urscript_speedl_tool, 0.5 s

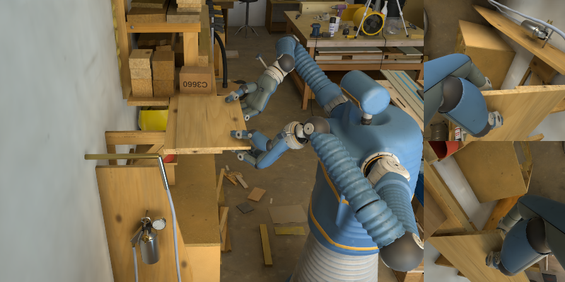R 76 728 1581, -80 -5 -60, -7 100 1, 6, tips 27 59 198, 38 91 199, 7 90 199, -21 88 193. L 87 730 1275, -76 -5 65, 7 -100 1, 6, tips 26 -57 197, 37 -89 200, 7 -88 199, -22 -86 193. Camera 1353, 0 50 87, 100 0 0

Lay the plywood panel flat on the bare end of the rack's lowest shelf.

speedl(in_tool([-0.021, -0.004, -0.031, -0.03, 0.00, 0.04]), a=5) # right
rq_move(226) # right
set_thumb([0.004, -0.058, 0.015]) # right
set_index([0.002, 0.036, 0.009]) # right
set_middle([0.000, 0.024, 0.007]) # right
set_ring([0.000, 0.020, 0.005]) # right
speedl(in_tool([-0.026, 0.004, -0.027, 0.03, 0.00, -0.05]), a=5) # left
rq_move(226) # left
set_thumb([0.004, 0.055, 0.015]) # left
set_index([0.002, -0.043, 0.011]) # left
set_middle([0.000, -0.024, 0.004]) # left
set_ring([-0.002, -0.019, 0.003]) # left
